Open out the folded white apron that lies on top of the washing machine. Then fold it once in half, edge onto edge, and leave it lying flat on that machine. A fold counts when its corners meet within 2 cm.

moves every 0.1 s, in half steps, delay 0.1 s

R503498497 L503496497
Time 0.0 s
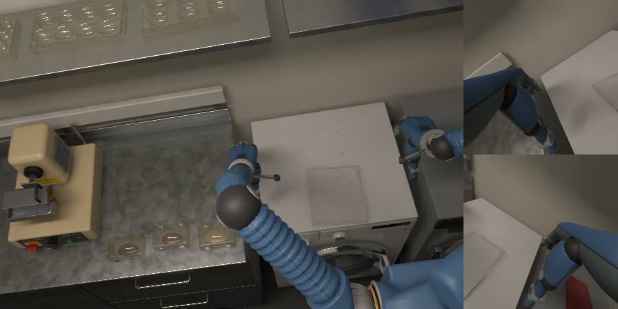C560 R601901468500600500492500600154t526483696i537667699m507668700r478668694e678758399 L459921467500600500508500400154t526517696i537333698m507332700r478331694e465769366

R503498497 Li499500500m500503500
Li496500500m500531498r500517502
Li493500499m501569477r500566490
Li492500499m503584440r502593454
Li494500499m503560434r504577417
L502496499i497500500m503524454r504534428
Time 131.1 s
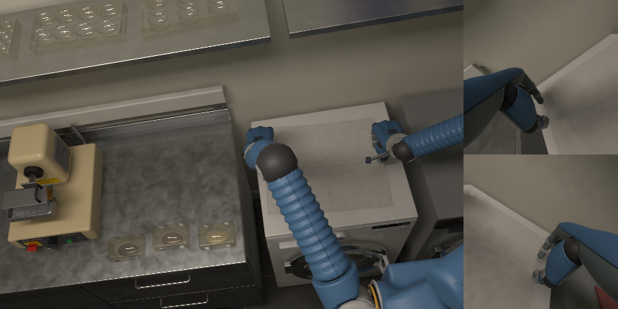C560 R585942492500600503497497600023t526541698i533608700m507570620r482565607e657795427 L473940495500600507499507400023t526459698i533391700m508430620r482436607e489784401

L507516477
hold
hold
Rm499500500
L504496499
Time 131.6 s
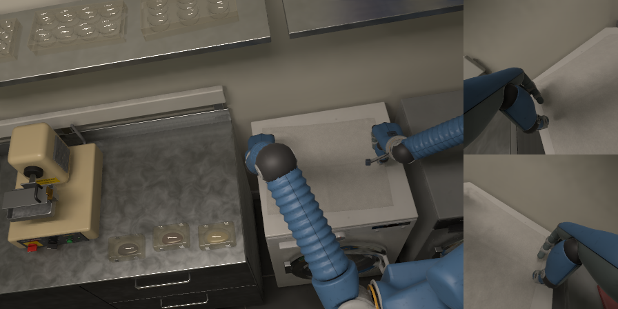C560 R585944492500600503497497600023t526541698i533608700m507570620r482565607e657796428 L474944491500600503499503400023t526459698i533391700m508430620r482436607e488785401

hold
R502498499i500501500
L505498497
R502500499i500501500m499500500 L504500499
hold
Ri501500500
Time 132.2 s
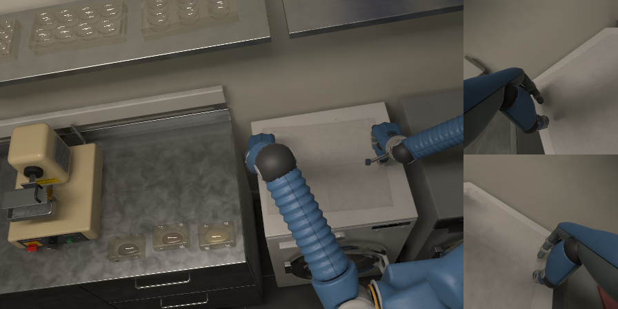C560 R585945492500600503497497600023t526541698i534609700m506570620r482565607e656797428 L474944491500600503499503400023t526459698i533391700m508430620r482436607e488785402

Li499500500
Rm499500500
hold
R505502497 L503504497
R507512498500504500500 L501516496
R509526496500506500500 L499530496500498500500
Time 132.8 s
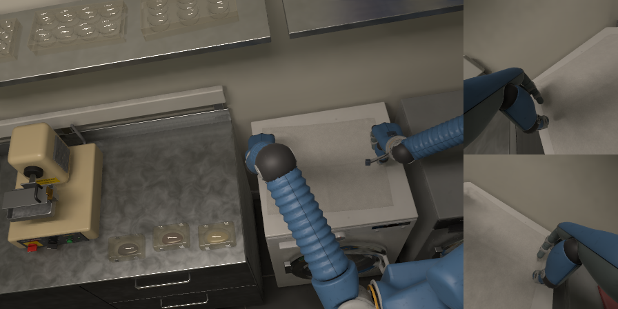C560 R585945492500600503497497600023t526541698i536609700m505570620r482565607e656797428 L474945491500600503499503400023t526459698i532391700m508430620r482436607e488786402

R512536495502510501500m499500500 L499542498500496500500
R512538495502508501500 L499542498
R510534495i501500500 L501538496
R507528496m499500500 L501526496501498502500
R504518495500502500500 L503518497
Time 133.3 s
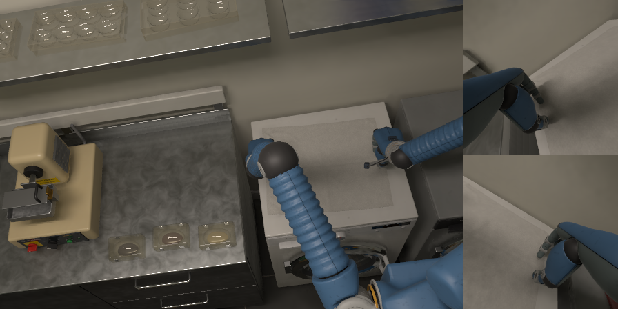C560 R587953492500600504502496600023t526541698i537609700m504570620r482565607e654803430 L473954491501600503501503400023t526459698i532391700m508430620r482436607e490793407

R503510497m499500500 L502510499i501500500
Ri498500500m501500500 Li499500500
Ri496500500m502500500 Lm501500500
Rm503500500 L501506496t501500501
Rt500499501i496500500m503500500 Li499500500m501500500
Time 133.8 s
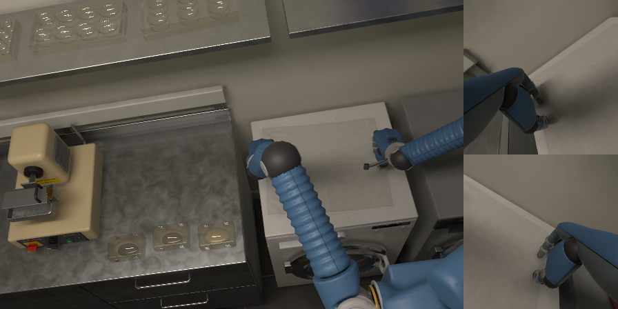C560 R587954492500600503503497600023t526541698i535610700m505570619r482565607e654804431 L473954491500600502502502400024t526460698i532391700m508430619r482436607e491794408

Li499500500m501500500
Ri498499500m502501500 L502506494504500499500t501500500i499500500
R503504497 L502506494506500500500
Rt501499500i499499500 Li498501500
R503506497i499499500m501500501 Lm501500500
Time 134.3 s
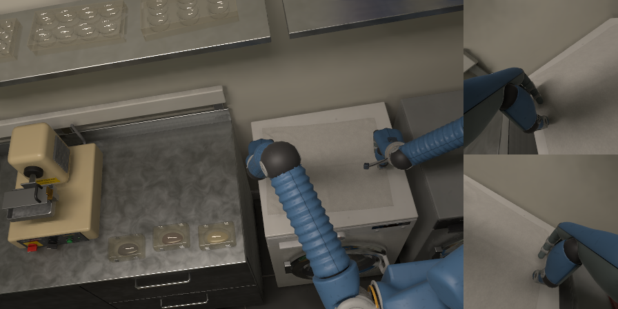C560 R587954492500600503503497600023t526541698i531609700m509570619r482565607e654804431 L473954491500600503502503400023t526459698i530390700m509430619r482436607e491793408

Ri499500500m500500501 L503508497504500501500i498501500
Ri499500500 Li498500500
Ri499500500m501500500
Ri497498500 L501508496i499501500
Rt500504500i498494499 Lt501495500i500505500
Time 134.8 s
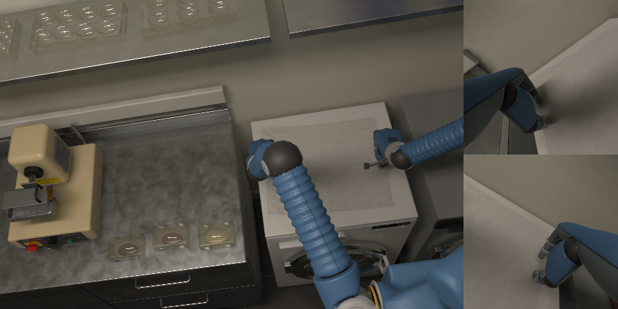C560 R587954492500600503503497600022t526541698i529609700m510570620r482565607e654804431 L473954491500600504502504400024t526460698i528390700m511430619r482436607e492794409

Ri499493499
Rt500504500i500494500 Li501506500
Rt500504500i500496500 Lt500495500i500506500
R502504501t500505500i500496500 Lt500495500i500506500
Rt501505500i501495500 Lt500494500i500506500
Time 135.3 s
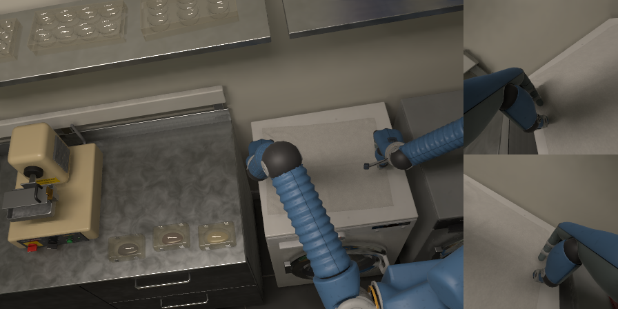C560 R587954491500600502503498600016t526543698i529601700m511570620r482565607e654804431 L473954491500600504502504400018t526458698i528398700m511430619r482436607e492794409

Rt501506500 Lt501493500i501506500
Rt501506500i500495500 Lt501492500i501506500
Rt501507500i500495500 Lt501491499i501506500
Rt501507499i500495500 Lt501491499i501506500
Rt501508499i501495500 Lt500491499i500506500
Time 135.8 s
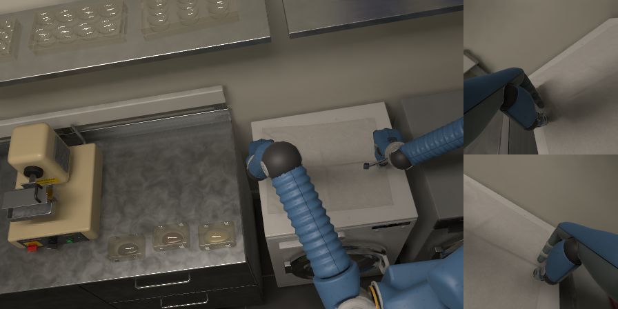C560 R587954491500600502503498600007t526549699i529594700m511570620r482565607e654804431 L473954491500600504502504400009t526453699i530408700m511430619r482436607e491793408

Ri501495500 Lt500492499i500506500
Rt500505500i500495500 Lt500492500i500506500
Rt500505500i500495500 Lt501492499i501507499
Rt500506500i501495500 Lt501492499
R504504499502500499500t500507499i501494499 Lt501491499
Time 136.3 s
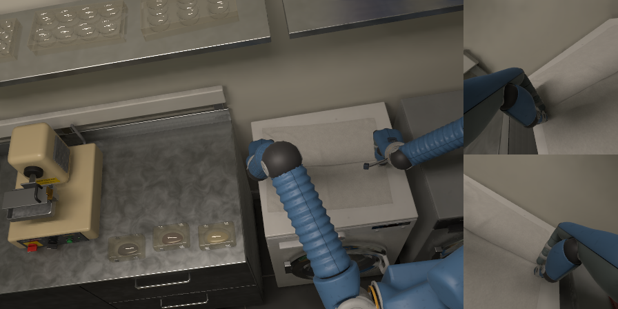C560 R587954492500600503503497600000t526555698i530587701m511570620r482565607e654804431 L473954491500600504502504400000t526446699i531417700m510430619r482436607e492793409

Rt500507499i501495499
Rt500507499 Lt500493500
Lt500492499
Rt500506500 Lt500491499
Rt500506499 Lt500490499
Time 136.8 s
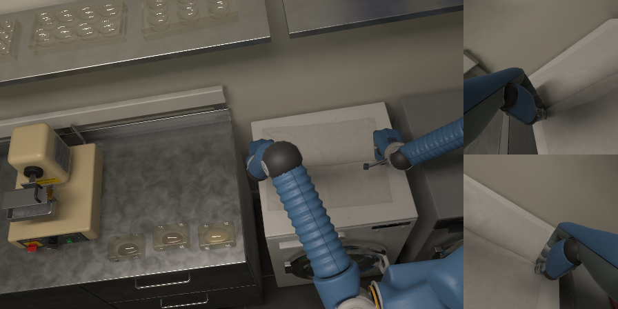C560 R587954492500600503503497600000t526560698i531583700m511570620r482565607e654804431 L473954491500600504502504400000t526441699i531418700m510430619r482436607e492794409

Rt500507499 Lt501494498i501503499
Rt500508499i499500500 Lt501490497i501507498m500500497r500499497
Lt502488496i502511497m500501495r500500495
Rt500503499i500498500 Lm500501495r500500495
Rt501507498i501492498m500500498r500500498 Lt501488497m500500495r500500495
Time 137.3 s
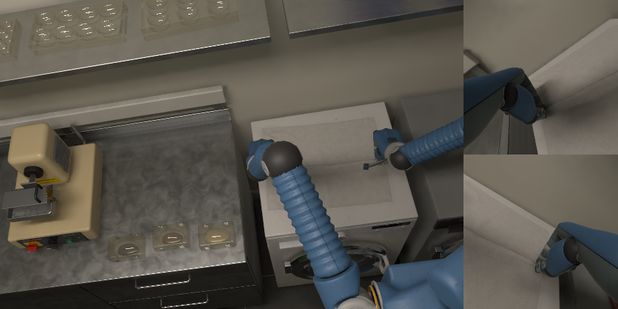C560 R587954492500600503503497600000t526563699i530585701m511570620r482565607e654804430 L473954491500600505502505400000t526439699i531417700m511431615r482435602e492794409

Rt501511497i502489497m500499495r500500495 Lm500500495r500500495
Ri502489497m500499495 Lm501500495r500499495
Rm500500495r500500495 Lm501500495r500499496
R504506499m500500495r500500495 Lm500500495r500499496
Rm500500495r500501495 Lm500500495r500499496
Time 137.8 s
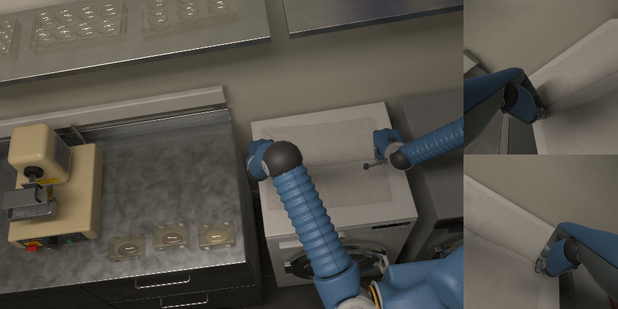C560 R587954492500600503503497600000t526563699i531583700m511570613r482565600e654804430 L473954491500600505502505400000t526439699i531417700m511430607r482434595e492794409

Rt501511496m501500495r500501496 Lm500499496r500499496
R504502499m501500495r500501496 L501504496m500499497r500498497
R504496499m500500495r500501496 L501498496m500498498
R504486499m500500495r500501496 L501490496r500498499
R504474499m500501497r500502497 L501478496m500499499
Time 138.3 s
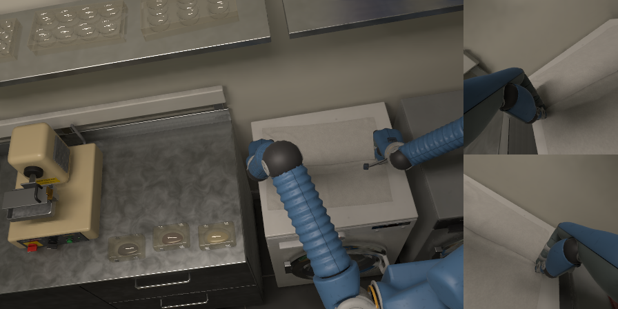C560 R587954492500600503503497600000t526563699i531583700m511570604r482567592e654804430 L473954491500600505502505400000t526439699i531417700m511428602r481432590e492793409

R503464497m500502498 L503466497
R504458495m500502498r500502499e507486496 L503456497
R503456497 L504454499
R501456502 L504454501
R500452506 L503450505
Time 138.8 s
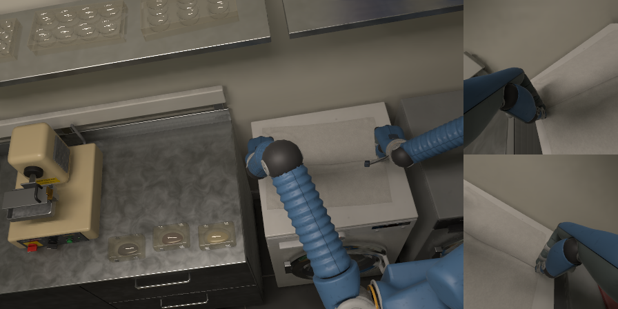C560 R587946492500600504503496600000t526563699i531583700m511572601r481569590e656798428 L473946492499600506502506400000t526438699i531417700m511428601r481431590e492787405

R500448508502500501500t501503499i499500500m500499504r500499503 L502448507
R502448509m500498509r500497508 L502448509
R502456507m500499512r500497510 L504456507
R503470505t501504499i500499499m500500510r500498509 L503468505
Rm500500507r500499506
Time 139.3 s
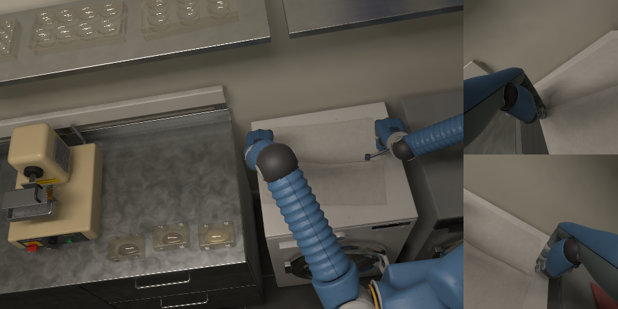C560 R587937494500600505503495600000t526563699i530585701m511570612r482566599e657792426 L473938493499600505502505400000t526438699i531417700m511428601r481431590e489782400

Rt501503499m499500504r500499504 L502492499
Rt501503499i500503501m499500503
Rm500500502r500500502
R503496497m500500502
Rt500504499i500499500m500500501
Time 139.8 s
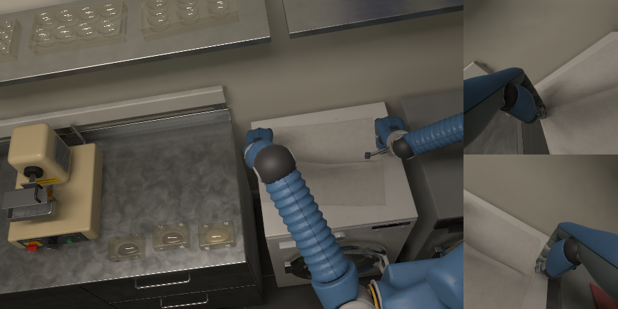C560 R587936494500600505503495600000t526562699i531585701m511570618r482565605e658791425 L473936494500600505502505400000t526438699i531417700m511428601r481431590e488781398

Rm500500499
Ri500498499r500500499 L504498495
Rt501504499
Rm500500498r500500498
Rt501504499i501497499m500500497r500500497
Rt501504499m500500496r500501496
